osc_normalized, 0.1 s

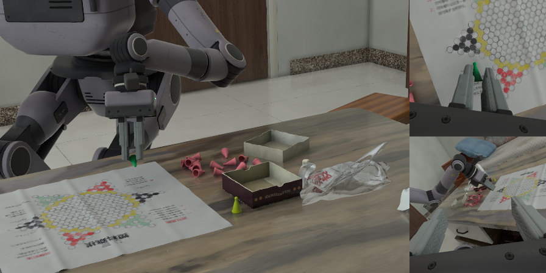R 381 -57 221, 14 99 -7, 93 -16 -34, 94. L 455 365 68, 37 12 -92, 30 -95 0, 16. Camera 1581 942 522, -89 -33 -32, -33 94 -6

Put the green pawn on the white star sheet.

[0.000, 0.000, 0.000, 0.000, 0.000, 0.000, -1.00, 0.079, -0.041, -0.052, -0.004, -0.005, -0.027, 0.68]
